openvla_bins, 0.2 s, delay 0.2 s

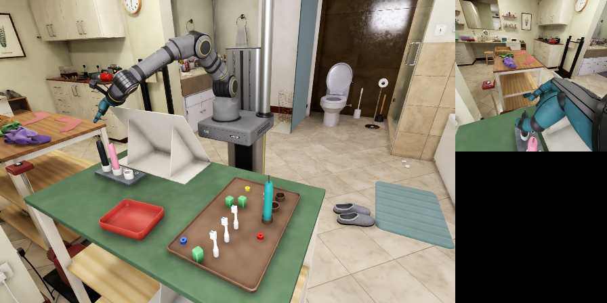R -490 -126 882, -59 80 13, -34 -39 85, 27, tips 13 12 104, 12 67 105, 5 37 62. Base. Camera 507, -4 -90 -43

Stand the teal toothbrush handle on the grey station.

162 128 111 127 112 122 87 128 128 128 128 128 128 128 128 128 128 128 128
